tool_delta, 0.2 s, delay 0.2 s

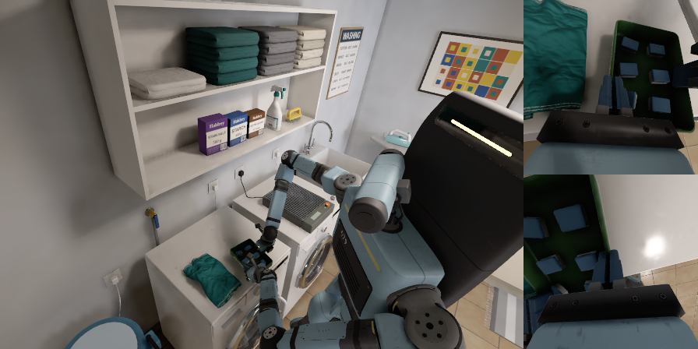R 90 1137 994, -16 97 20, 77 0 64, 3. L 17 1128 870, -56 50 66, 77 0 64, 3. Camera 1203, 4 55 84, 100 -8 0

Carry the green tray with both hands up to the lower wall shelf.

R525488431500500499497 L566489468501500499497
